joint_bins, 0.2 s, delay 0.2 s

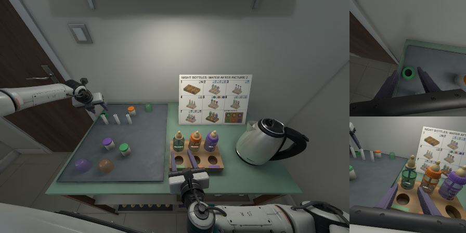R joints 40 21 -98 121 -27 -84 -96, 410 44 72, 85 31 -42, 34 -94 0, 63. L joints 89 61 -112 61 -101 45 43, 605 601 70, 42 27 -87, 54 -84 0, 64. Torso joints 384. Base. Head 12 44. Camera 150 17 557, 70 15 -69, 21 -98 0

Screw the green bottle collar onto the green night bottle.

128 128 128 128 128 128 128 126 119 123 129 118 132 121 125 127 128 128 128 128 128 128
